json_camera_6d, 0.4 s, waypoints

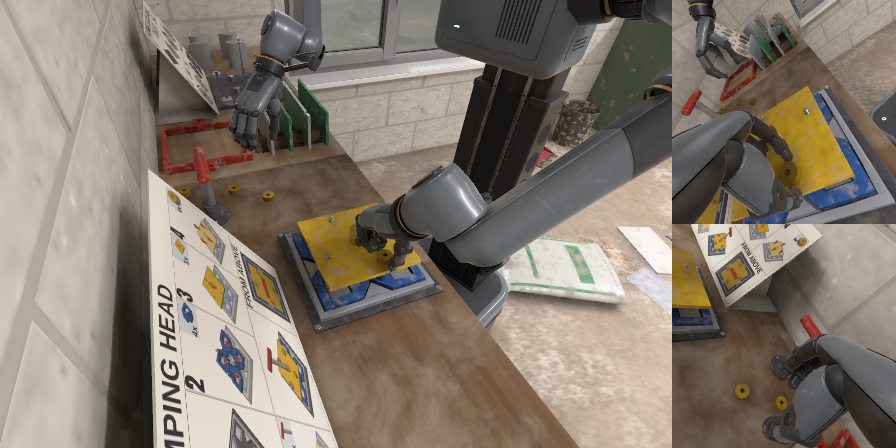R -162 -188 825, -2 75 66, -55 55 -63, 45, tips 17 16 124, 26 78 125, 6 78 125, -15 78 121. L 82 53 641, -2 75 66, 56 55 -62, 18, tips 17 -23 123, 26 -70 125, 6 -44 73, -13 -40 65. Camera 1324, 2 -75 -66
{"right": {"position": [-0.162, -0.188, 0.825], "rotation": [0.837, 0.377, -0.397, -0.547, 0.548, -0.633], "gripper": 0.045, "thumb": [0.017, 0.016, 0.124], "index": [0.026, 0.078, 0.125], "middle": [0.006, 0.078, 0.125], "ring": [-0.015, 0.078, 0.121]}, "left": {"position": [0.082, 0.053, 0.641], "rotation": [0.832, -0.355, 0.427, 0.555, 0.555, -0.620], "gripper": 0.018, "thumb": [0.017, -0.023, 0.123], "index": [0.026, -0.070, 0.125], "middle": [0.006, -0.044, 0.073], "ring": [-0.013, -0.040, 0.065]}}

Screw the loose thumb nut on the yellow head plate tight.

{"right": {"position": [-0.163, -0.189, 0.826], "rotation": [0.836, 0.373, -0.402, -0.548, 0.542, -0.637], "gripper": 0.047, "thumb": [0.016, 0.015, 0.124], "index": [0.026, 0.079, 0.124], "middle": [0.006, 0.078, 0.125], "ring": [-0.016, 0.078, 0.121]}, "left": {"position": [0.084, 0.052, 0.640], "rotation": [0.134, -0.654, 0.745, 0.991, 0.101, -0.089], "gripper": 0.018, "thumb": [0.017, -0.022, 0.123], "index": [0.025, -0.070, 0.125], "middle": [0.006, -0.044, 0.074], "ring": [-0.013, -0.040, 0.066]}}
